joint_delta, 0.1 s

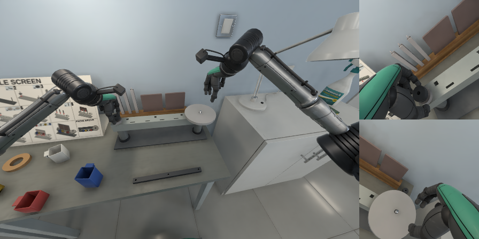R joints 79 47 -47 104 52 -92 43, 594 -205 242, 0 0 -100, 100 -2 0, 42, tips 15 18 124, 24 76 125, 6 76 125, -10 40 66, -21 39 60. L joints 65 45 -45 105 44 -84 41, 598 194 156, 0 0 -100, -100 2 0, 27, tips 15 -18 124, 16 -75 126, 7 -43 74, -10 -40 66, -21 -39 59. Torso joints 182. Base. Head -8 30. Camera 179 -13 493, 74 -12 -66, -14 -99 3

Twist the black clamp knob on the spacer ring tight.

R500500500500500500500501t500500500i500500500m501500500r500500500l500500500 L503499501499501497499501t500500500i500500500m500500500r500500500l500500500
